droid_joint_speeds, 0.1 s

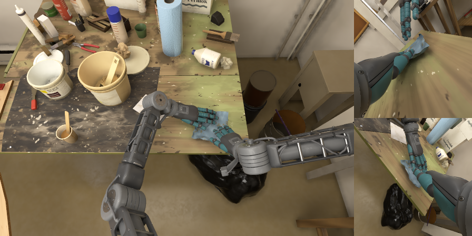R joints 90 12 -106 109 55 -76 85, 424 75 843, -11 -12 -99, 94 31 -14, 30, tips 55 104 75, 27 144 97, 5 153 102, -17 145 97. L joints 40 32 -35 68 92 -78 -85, 588 199 768, 10 -20 -97, 6 98 -19, 30, tips 56 -104 74, 27 -143 97, 4 -153 102, -17 -145 97. Torso joints 358. Base. Camera 193 232 1587, 46 4 -89, 1 -100 -4

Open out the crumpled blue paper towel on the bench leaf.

[-0.15, -0.03, -0.11, -0.06, -0.19, 0.07, 0.08, 0.70, 0.000, 0.000, 0.000, 0.000, 0.000, 0.000, 0.000, 0.000, 0.000, 0.000, 0.000, 0.000, 0.00, 0.00, 0.00, 0.00, 0.00, 0.00, 0.00, 0.85, 0.000, 0.000, 0.000, -0.008, -0.013, -0.010, 0.000, 0.000, 0.000, 0.000, 0.000, 0.000, 0.000, 0.000, 0.000, 0.00]
